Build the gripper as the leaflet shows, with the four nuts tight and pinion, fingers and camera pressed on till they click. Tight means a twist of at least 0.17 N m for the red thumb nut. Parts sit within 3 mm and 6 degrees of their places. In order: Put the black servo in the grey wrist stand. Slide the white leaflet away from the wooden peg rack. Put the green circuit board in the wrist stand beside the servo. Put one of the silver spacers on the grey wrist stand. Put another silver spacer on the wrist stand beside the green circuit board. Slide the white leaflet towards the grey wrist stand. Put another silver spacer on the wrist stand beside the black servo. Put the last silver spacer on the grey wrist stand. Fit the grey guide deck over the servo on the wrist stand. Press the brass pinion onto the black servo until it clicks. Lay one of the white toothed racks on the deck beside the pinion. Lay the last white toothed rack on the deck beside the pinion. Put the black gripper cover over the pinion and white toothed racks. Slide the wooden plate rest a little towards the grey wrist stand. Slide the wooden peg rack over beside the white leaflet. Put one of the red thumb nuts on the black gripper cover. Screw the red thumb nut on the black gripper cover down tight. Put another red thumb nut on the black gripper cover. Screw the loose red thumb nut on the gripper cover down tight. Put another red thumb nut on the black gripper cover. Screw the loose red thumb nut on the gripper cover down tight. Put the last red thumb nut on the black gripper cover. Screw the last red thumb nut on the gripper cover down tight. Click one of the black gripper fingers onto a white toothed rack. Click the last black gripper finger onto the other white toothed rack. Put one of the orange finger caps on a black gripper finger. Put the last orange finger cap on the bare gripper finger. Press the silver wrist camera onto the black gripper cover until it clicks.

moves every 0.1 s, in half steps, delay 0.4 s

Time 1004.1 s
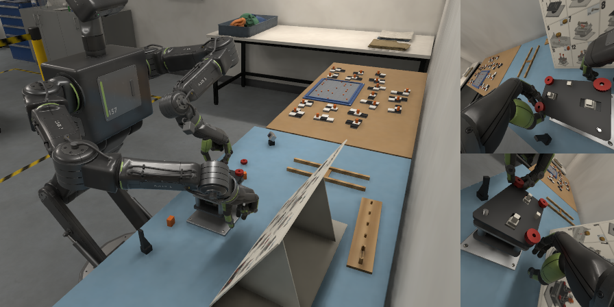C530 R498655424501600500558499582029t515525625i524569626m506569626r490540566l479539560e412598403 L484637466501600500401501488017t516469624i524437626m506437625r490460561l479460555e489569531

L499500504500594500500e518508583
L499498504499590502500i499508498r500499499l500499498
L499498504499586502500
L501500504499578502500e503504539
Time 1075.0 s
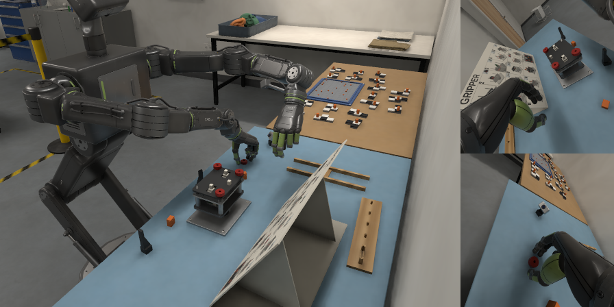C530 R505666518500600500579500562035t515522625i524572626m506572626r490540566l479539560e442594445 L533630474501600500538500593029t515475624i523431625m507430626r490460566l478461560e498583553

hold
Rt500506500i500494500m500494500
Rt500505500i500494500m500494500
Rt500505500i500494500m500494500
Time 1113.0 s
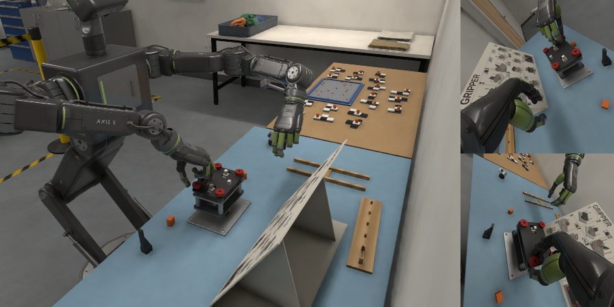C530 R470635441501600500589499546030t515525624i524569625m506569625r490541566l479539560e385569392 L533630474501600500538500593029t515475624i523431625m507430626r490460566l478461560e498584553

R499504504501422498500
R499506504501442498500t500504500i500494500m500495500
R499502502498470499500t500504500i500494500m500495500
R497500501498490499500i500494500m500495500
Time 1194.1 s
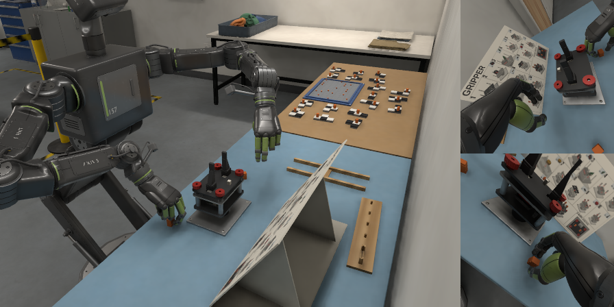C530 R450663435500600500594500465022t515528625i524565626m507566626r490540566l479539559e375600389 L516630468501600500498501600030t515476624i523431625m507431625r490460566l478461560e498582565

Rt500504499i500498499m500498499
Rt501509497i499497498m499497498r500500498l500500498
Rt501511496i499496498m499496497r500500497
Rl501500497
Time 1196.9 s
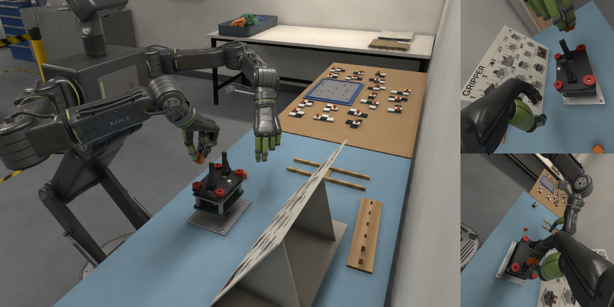C530 R476612441500600500553500585010t515533625i524558626m507558626r490543556l478541551e398579395 L517630468501600500498500600030t515476624i523431625m507431625r490460566l478461560e498582565

R500512500499498497500
R497506501
hold
hold
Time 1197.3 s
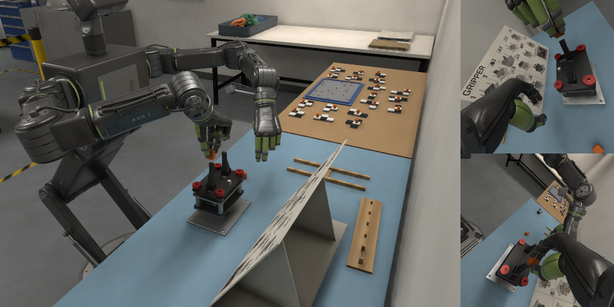C530 R481613442500600500544500590010t515533625i524558626m507558626r490543556l478541551e404579397 L517630468501600499498501600030t515476624i523431625m507431625r490460566l478461560e498581565

hold
hold
hold
hold
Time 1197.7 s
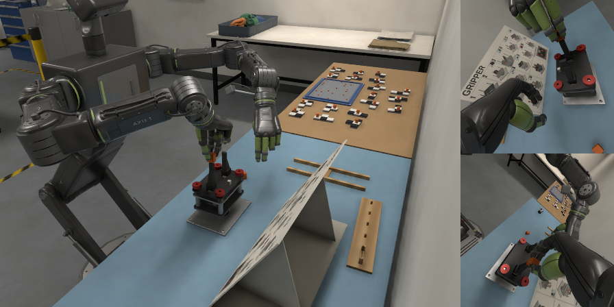C530 R481614442501600500544500590010t515533625i524558626m507558626r490543556l478541551e403580397 L517630468501600499498501600030t515476624i523431625m507431625r490460566l478461560e498581565

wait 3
L496498499
hold
L497498501
hold
hold
R497502501500502500500
R497504501500506500500
R498504499
R498504499
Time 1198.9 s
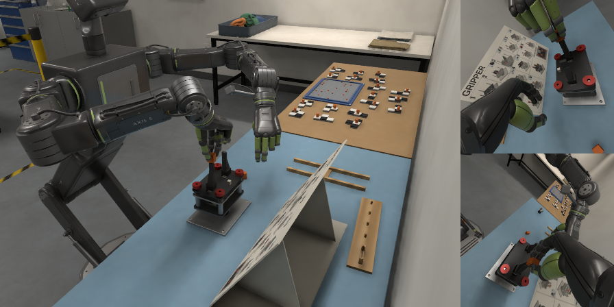C530 R481614442501600500544500590010t515533625i524558626m507558626r490543556l478541551e403580397 L516630468501600499498501600030t515476624i523431625m507431625r490460566l478461560e498581565

R497504501
R497504501
R497502501
hold
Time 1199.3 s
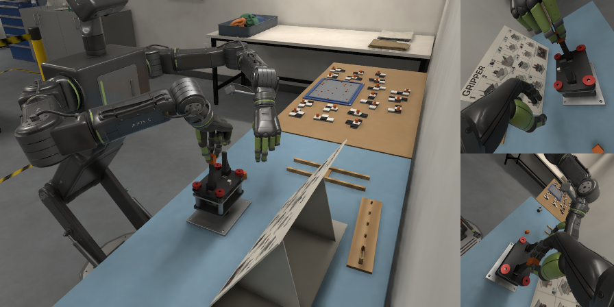C530 R481615441501600500546500589010t515533625i524558626m507558626r490543556l478541551e403580397 L516630468501600499498501600030t515476624i523431625m507431625r490460566l478461560e498581565

hold
hold
hold
hold
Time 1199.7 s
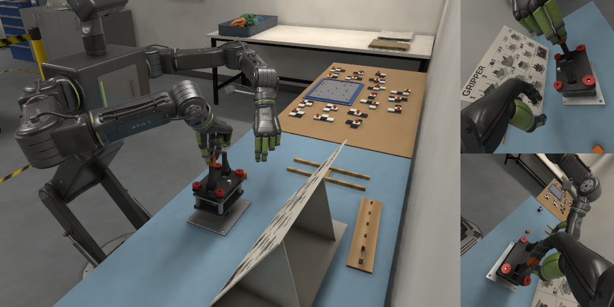C530 R481616441501600500546500589010t515533625i524558626m507558626r490543556l478541551e402581397 L516630468501600499498501600030t515476624i523431625m507431625r490460566l478461560e498581565

R499506502
R499514502
R497518501
R497516501
R497510501
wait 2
R497500501t501506499i499497500m500497499
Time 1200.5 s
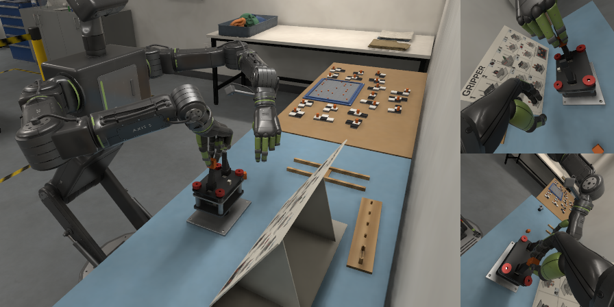C530 R481620441501600500546500589010t515533625i524558626m507558626r490543556l478541551e402583396 L516630468501600499498501600030t515476624i523431625m507431625r490460566l478461560e498581565

Rt501500500i500499500m500499500
Rt500498500i500502500m500502500
Rt500496500i500504500m500505500
Rt500494499i500508499m500508499r500499502l500499501
Rt500496499r500497503l500498505
Rt500499500i500504500m500503500r500498506
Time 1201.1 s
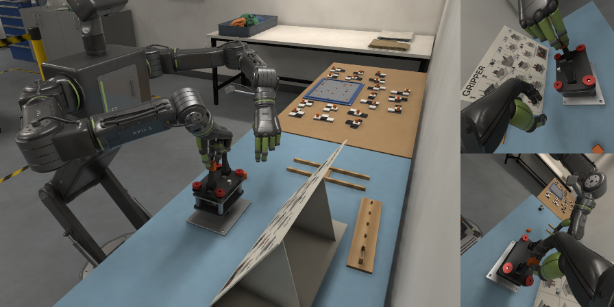C530 R481620442501600500546500589012t516531625i524559626m507559626r490543556l478541551e402583396 L516630468501600499498501600030t515476624i523431625m507431625r490460566l478461560e498582565

Rt500501500i500501500r500499504
R497488501 L495496509t500498500i500501500m500501500
R499474502r500501504l501500502 L489492522501498498500t500494499i500503499m500503499r500500498l501500498
R498462499 L484492539500496500500t500498500i500501500m500501500r500500499l501500500
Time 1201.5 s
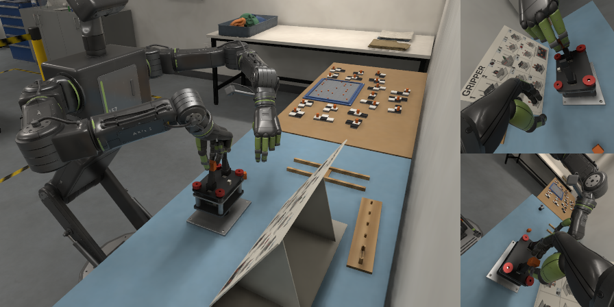C530 R481621441501600500546500589024t515527624i524566625m507566625r490540559l478539554e402583396 L516630468501600500498501600030t515476624i523431625m507431625r490460566l478461560e498582565

R493458496500502500500e497476501 L476500555500492500500t500494499i500503499m500503499r500500498l501500499
R486466485500506500500t500496500i500504500m499503499r500500502l500500502 L471518566500488500500t500501500i500499500m500500501r500500501l500500501
R478484470500508500500r500499501 L468540569500488500500t500495499i500502500m500503500r500500499l500500499
R470508455500512500500l500500502 L472556562502488501500t500504501i500499501m500499501r500500501l500500501e488514559
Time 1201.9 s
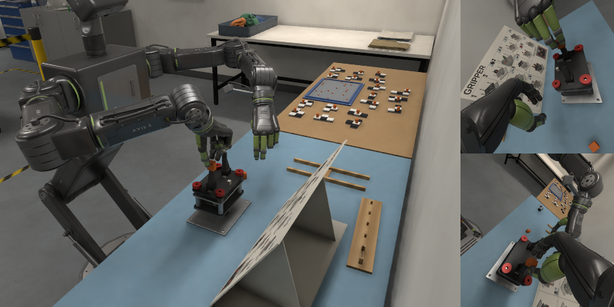C530 R481616441501600500546500589023t515528624i524566625m507566626r490541564l479539557e402581397 L514629472501600500496500600024t515472624i523432625m507433625r490460565l479461559e498581570

R466532443500518500500 L476566549502486501500e489516547
R461552437500522500500 L480562536500488500500e491522535
R462566440500522500500 L485554527499490502500e493518521
R466574449502520501500 L489544522e496518513
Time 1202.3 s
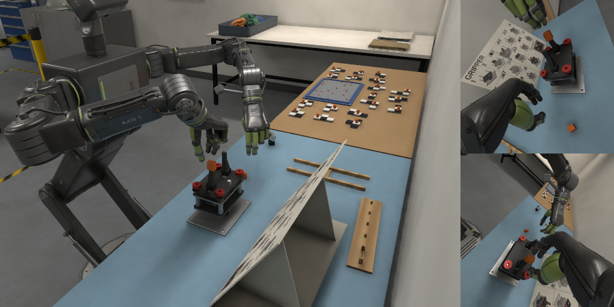C530 R477613435501600500552500586029t515525624i524569625m506569625r490541566l478539559e396579394 L508638487501600500487500599021t515470623i523433625m507434625r490460565l479461559e495583585

R473568460500520500500 L493528515500496500500
R478562470500518500500 L494522511
R484552478500514500500 L498516508501498498500
R488542484500510500500 L498510506
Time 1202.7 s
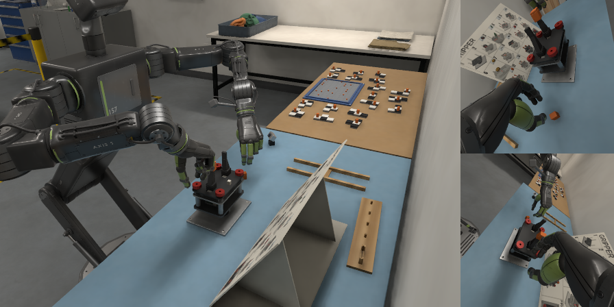C530 R470627422501600500565499576030t515524624i524570625m506569625r490540566l479539560e383585389 L505650493501600500480500598026t515474624i523432625m507433625r490460566l479461560e493587591

R492532487498506499500 L497506503
R492522491 L497502503
R493514496500502500500
R496508499 L499498502
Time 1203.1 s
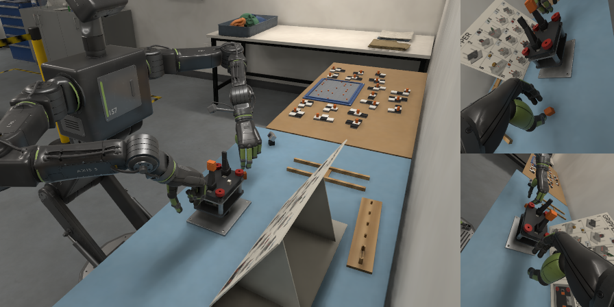C530 R466639416501600501573499568030t515524624i524570625m506569625r490540566l479539560e376590388 L504654495501600500478500598026t515474624i523432625m507433625r490460566l479461560e493589592

R498506499
R498502499
hold
hold
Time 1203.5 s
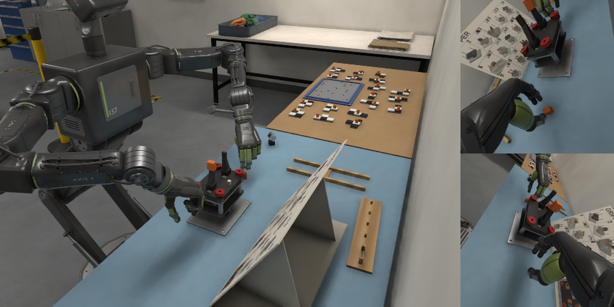C530 R465643415501600500574500567030t515524624i524570625m506569625r490540566l479539560e375592388 L504655495501600500478500598026t515474624i523432625m507433625r490460566l479461560e493589592

hold
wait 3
L497516501
L497534501
L497540501499500502500
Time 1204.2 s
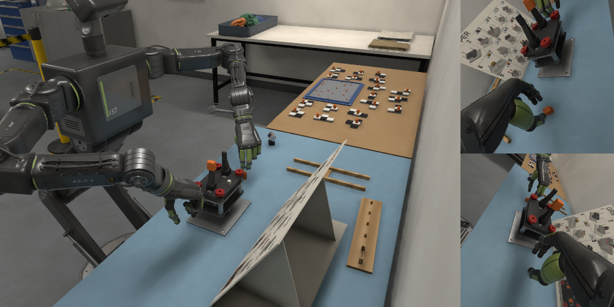C530 R465644414501600500574500567030t515524624i524570625m506569625r490540566l479539560e374592388 L504655495501600500478500598026t515474624i523432625m507433625r490460566l479461560e493589592

L498536499
L497522501500502500500
hold
hold
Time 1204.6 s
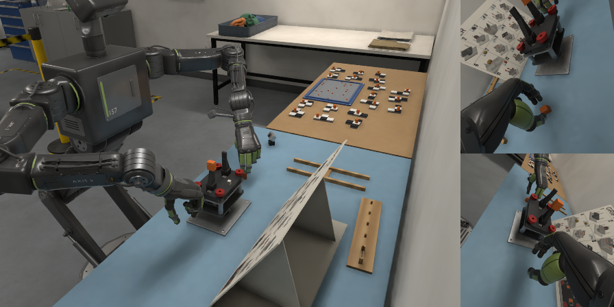C530 R465644414501600500574500567030t515524624i524570625m506569625r490540566l479539560e374592388 L504661495501600500478500598026t515474624i523432625m507433625r490460566l479461560e493592591

Lt500495500i500505500m500505500
hold
Lt500495500i500505500m500505500
Lt500496500i500505500m500506500
Lt500496500i500505500m500505500
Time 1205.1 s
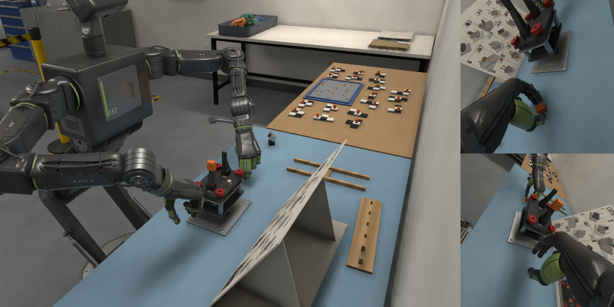C530 R465644414501600500574500567030t515524624i524570625m506569625r490540566l479539560e374592388 L504664495501600500479500598026t515474624i523432625m507433625r490460566l479461560e493593591

Lt500496500i500505500m500506500
Lt500501500i500506500m500501500
Lt500496499i500502499m500502499
Lt501491497i499503498m499504497r500500497l500500498
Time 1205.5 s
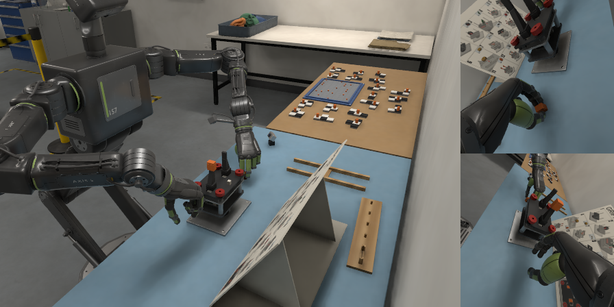C530 R465644414501600500574500567030t515524624i524570625m506569625r490540566l479539560e374592388 L504664495501600500479500598014t515468624i524439626m507440626r490460566l479461560e493593591

Lt501489497l501500497
Lt501489497i499504499m499505498r500500497
Lr500500497l501499497
Lt501491498r500500497
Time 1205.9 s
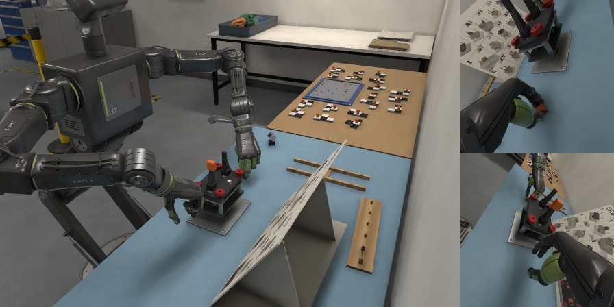C530 R465644414501600500574500567030t515524624i524570625m506569625r490540566l479539560e374592388 L504664495501600500479500598012t515469625i524442626m507442626r490460566l479461560e493593591

Ll500500498
Lr500500497l500500498
L500496500
L500482500t500491497r500499497l500499498
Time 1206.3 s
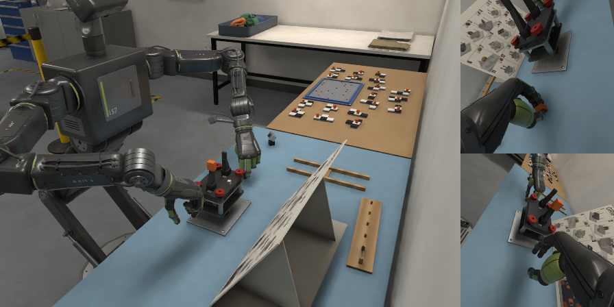C530 R465644414501600500574500567030t515524624i524570625m506569625r490540566l479539560e374592388 L504664495501600500479500598010t515467624i523441626m506442625r490460562l479461556e493593591

L498466499498502499500
L495444494500510500500
L493428487500518500500r500499499l500499498
Re502500501 L489416476500526500500e506462481
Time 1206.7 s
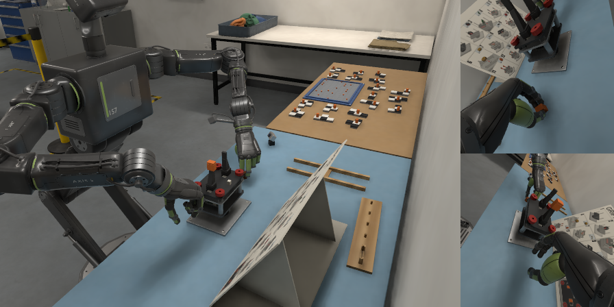C530 R465644414501600500574500567030t515524624i524570625m506569625r490540566l479539560e374592388 L504663495501600500479500598010t515467625i523441626m506442625r490460559l479460554e493593591

L484410465500532500500e510464468
L480410452500534500500r499499499e513468452
Re502496501 L476418444500534500500e513472437
L473424439500532500500e513478433
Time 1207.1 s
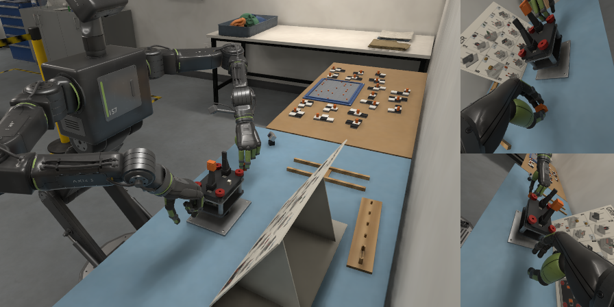C530 R465644414501600500574500567030t515524624i524570625m506569625r490540566l479539560e374592388 L503650493501600500488500599010t515467624i523441626m506442625r490459557l478459552e494586589

L472426435500532500500e510476421
L471434432500534500500
L470440434500532500500
L474448442500526500500
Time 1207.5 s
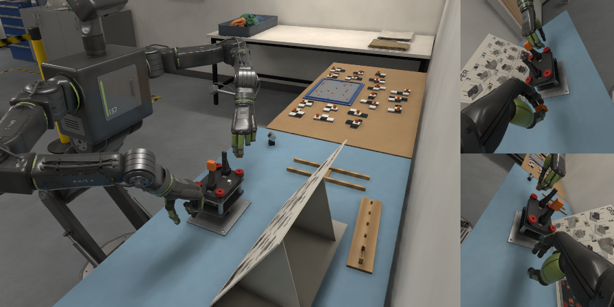C530 R465644414501600500574500567030t515524624i524570625m506569625r490540566l479539560e375591388 L499632481501600500514500599010t515467624i523441626m506442625r490458556l478459551e497580577

L480458452500520500500
L483470461498514499500
L486480471498508499500
L491494482500504500500
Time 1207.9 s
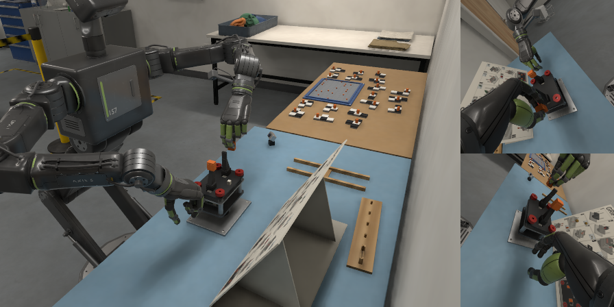C530 R465644414501600500574499567030t515524624i524570625m506569625r490540566l479539560e374591388 L493618466501600500538500593010t515467624i523441626m506442625r490458556l478459551e497576560

L494504492e498498487
L497508497e499500496
L499504502e500500500
hold
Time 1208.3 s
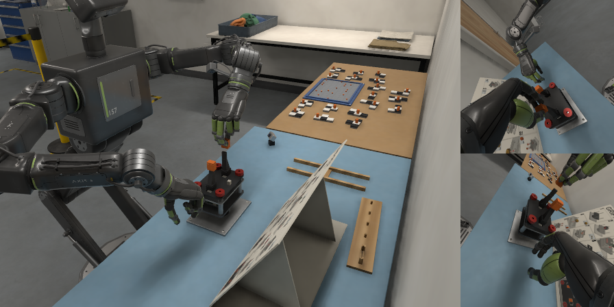C530 R465644414501600500574499567030t515524624i524570625m506569625r490540566l479539560e374591388 L490612458501600500546500589010t515467624i523441626m506442625r490458556l478459551e496575551

hold
L499498502
R499498502
hold
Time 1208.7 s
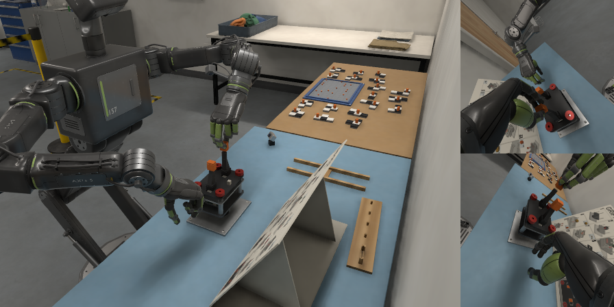C530 R465644414501600500574499567030t515524624i524570625m506569625r490540566l479539560e374591388 L490614457501600500546500589010t515467624i523441626m506442625r490458556l478459551e496575550

hold
Li499505498m500504499r500499499l500499500
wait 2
L499502504497502501500
L498506506
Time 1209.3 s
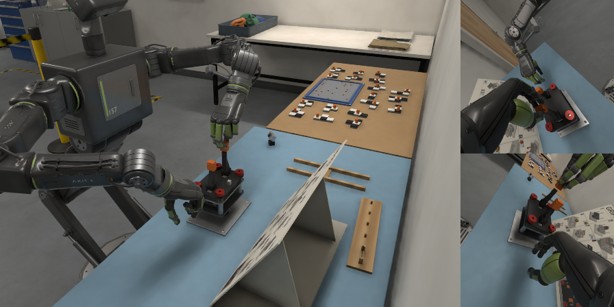C530 R465644414501600500574499567030t515524624i524570625m506569625r490540566l479539560e374591388 L490614456501600500546500589010t515467624i523442626m506442626r490458556l478459551e496575550

L498506506
L499502504500502500500
L499504502
L497504501
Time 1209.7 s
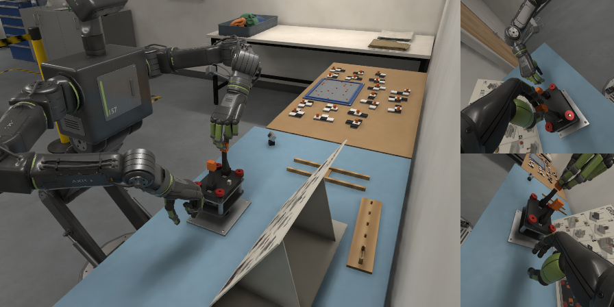C530 R465644414501600500574499567030t515524624i524570625m506569625r490540566l479539560e374591388 L490615457500600499547501588010t515467624i523442625m506442626r490457556l478458551e497576551

hold
L499500504
hold
hold
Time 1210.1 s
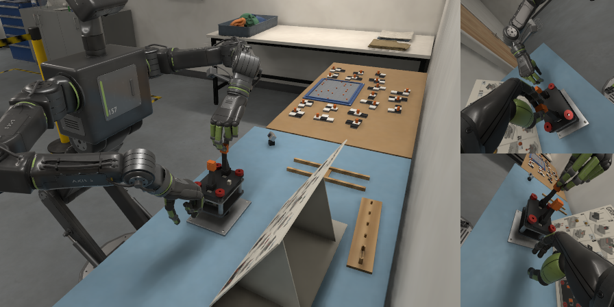C530 R465644414501600500574499567030t515524624i524570625m506569625r490540566l479539560e374591388 L490616457500600499548501588010t515467624i523442625m506442626r490457556l478458551e497576551

hold
hold
hold
L501498504
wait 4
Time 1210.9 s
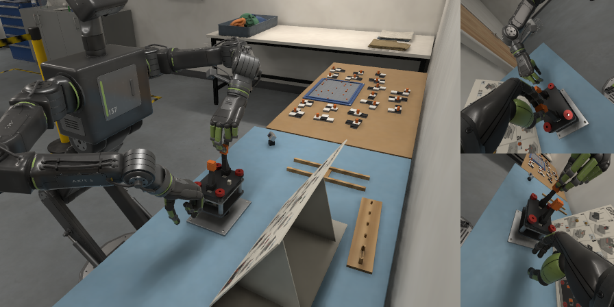C530 R465644414501600500574499567030t515524624i524570625m506569625r490540566l479539560e374591388 L490616457500600499548501588010t515467624i523442625m506442626r490457556l478458551e497577551

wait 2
L499506504t501491498m500505498
L499514504
L499518502
L499516502
hold
L499502504
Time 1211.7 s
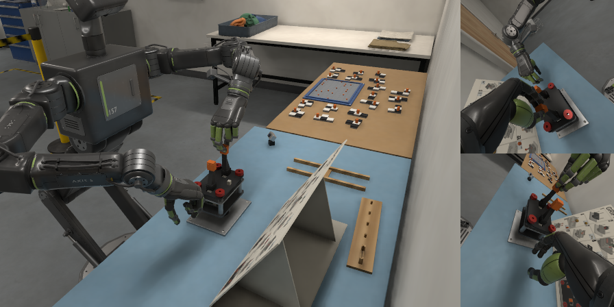C530 R465644414501600500574499567030t515524624i524570625m506569625r490540566l479539560e374591388 L490618457500600499548501588010t515467624i523442625m506442626r490457556l478458551e497578551

L499500504
hold
Lt501493498i500503499m500504498
Lt500498500i500501500m500501500
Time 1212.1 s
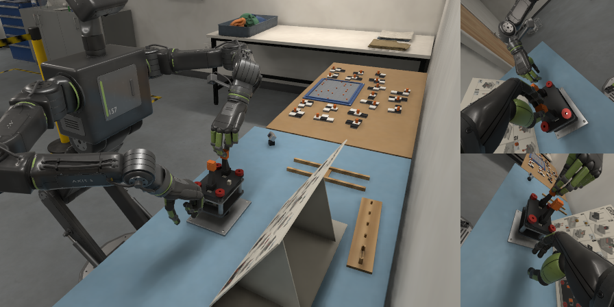C530 R465644414501600500574499567030t515524624i524570625m506569625r490540566l479539560e374591388 L490620457500600499548501588010t515467624i523442625m506442626r490457556l478458551e497579551

Lt500501500i500499500m500499500
Lt500503500i500497500m500497500
Lt500505500i500495500m500495500
Lt500505500i500494500m500492500r500502504l501502503
Lt500502500m500494500r500501504l501503505
Lm500497500r500502507l501503505
L499494502l500501505
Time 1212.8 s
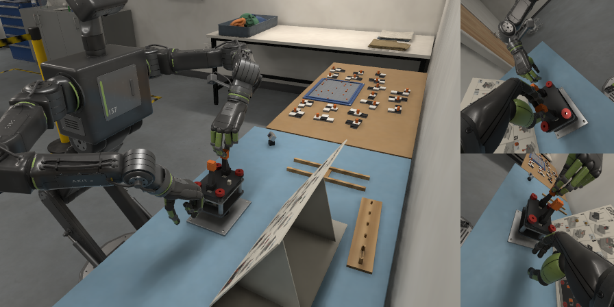C530 R465644414501600500574499567030t515524624i524570625m506569625r490540566l479539560e375591388 L490621457500600499548501588014t515469625i523440625m506440626r490457556l478458551e497579551

L499480502r500500504
L501464504t500505500i500495500m500495500r500500502l500499503
L503456516500498500500t500516500i500484500m500484500r500500502l501500502
L509454530500496500500m500485499
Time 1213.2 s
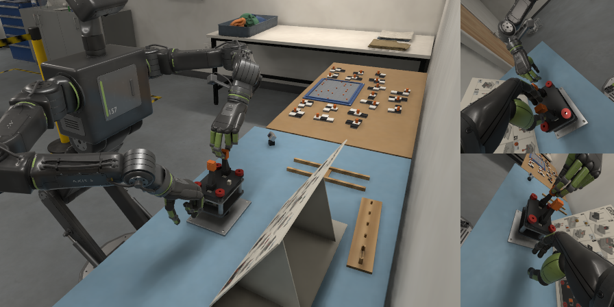C530 R465644414501600500574499567030t515524624i524570625m506569625r490540566l479539560e374591388 L490621457500600499548501588023t515473625i523435625m506434626r490459561l479461556e497579551

L522466555500492500500i500489500r500500502e503484551
L534478578500488500500e503490576
L542494593500484500500m500499500e501500589
L545504598500480500500e496504593
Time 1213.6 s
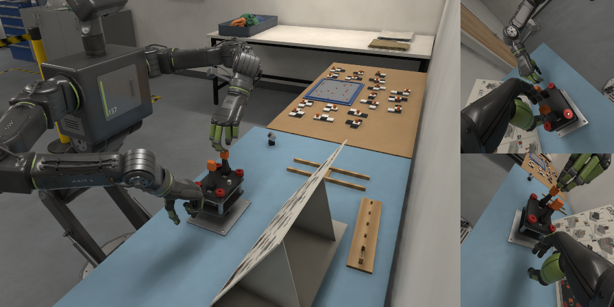C530 R465644414501600500574499567030t515524624i524570625m506569625r490540566l479539560e374591388 L490613459500600499547501588041t515481625i524425626m506425626r490459565l479461559e497575554

L544512600500478500500
L542514599500478500500
L543518597502480501500
L543522595502480501500e475512580
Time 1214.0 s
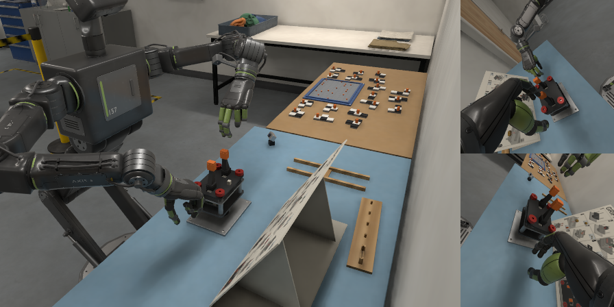C530 R465644414501600500574499567030t515524624i524570625m506569625r490540566l479539560e374591388 L498610476501600499538501593055t515488625i524419626m506418625r490459566l479461559e497574573

L541528595500480500500
L541530595500480500500
L540536592502482501500
L541538590502482501500
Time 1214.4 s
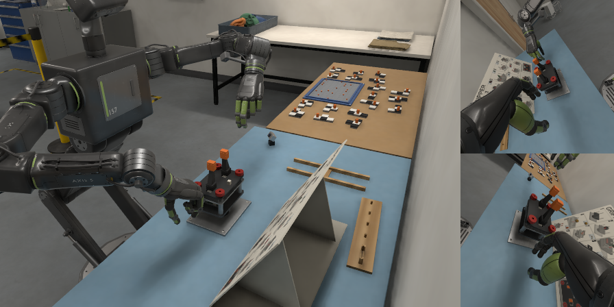C530 R465644414501600500574499567030t515524624i524570625m506569625r490540566l479539560e374591388 L508614498501600499522501598055t515488625i524419626m506418625r490459566l479461559e492578593

L541544590500480500500
L539546588500478500500
L538550585503478499500
L537552583503478499500
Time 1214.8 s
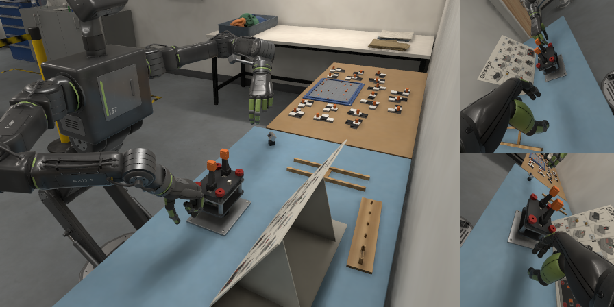C530 R465644415501600500574499567030t515524624i524570625m506569625r490540566l479539560e375591388 L517622518500600499507501600055t515488625i524419626m506418625r490459566l479461559e484583608

L532552577500480500500
L529550568500484500500
L524542556500488500500
L518534543500492500500
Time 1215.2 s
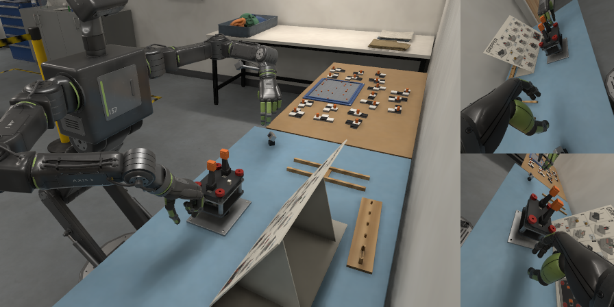C530 R465644415501600500574500567030t515524624i524570625m506569625r490540566l479539560e375591388 L526633538501600500491500600055t515488625i524419626m506418625r490459566l479461559e476587619

L513526531501496498500
L509518524501498498500
L506510514
L503506509
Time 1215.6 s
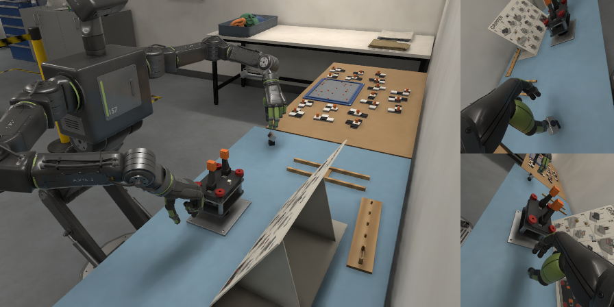C530 R465644415501600500574500567030t515524624i524570625m506569625r490540566l479539560e375591388 L532644552500600499479501598055t515488625i524419626m506418625r490459566l479461559e472589623

L500504506
L500504506500498500500
hold
hold
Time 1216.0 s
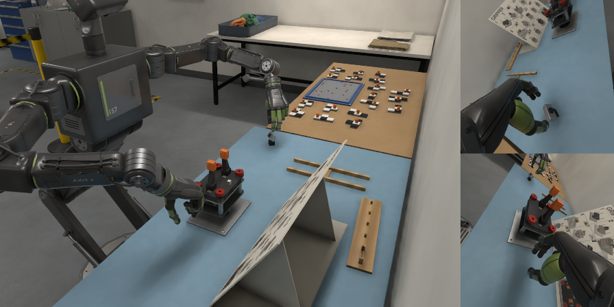C530 R465644415501600500574500567030t515524624i524570625m506569625r490540566l479539560e375591388 L534648557501600500478501598055t515488625i524419626m506418625r490459566l479461559e471589623

hold
hold
hold
L497498497
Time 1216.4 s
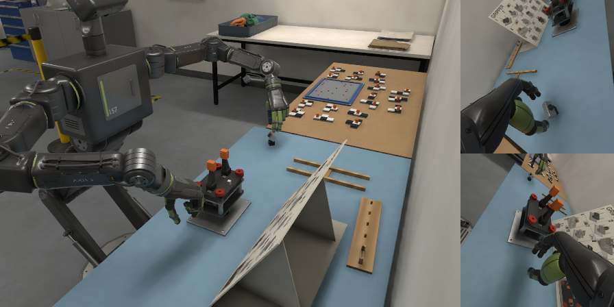C530 R465644415501600500574500567030t515524624i524570625m506569625r490540566l479539560e375591388 L535649558501600500477501597055t515488625i524419626m506418625r490459566l479461559e471590623

hold
hold
L496496499
hold
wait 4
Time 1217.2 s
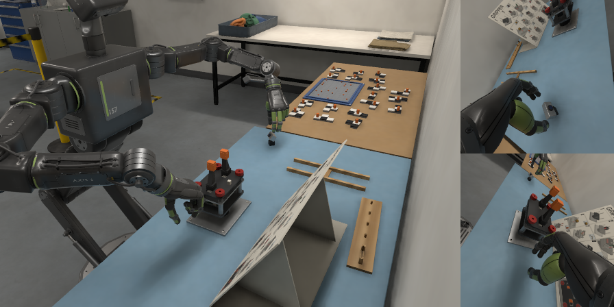C530 R465644415501600500574500567030t515524624i524570625m506569625r490540566l479539560e375591388 L534649557501600500477501597055t515488625i524419626m506418625r490459566l479461559e471590623

hold
hold
R496498499
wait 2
R498500499
hold
L498500499
L496506499500504500500e505494497
L495514496502506501500
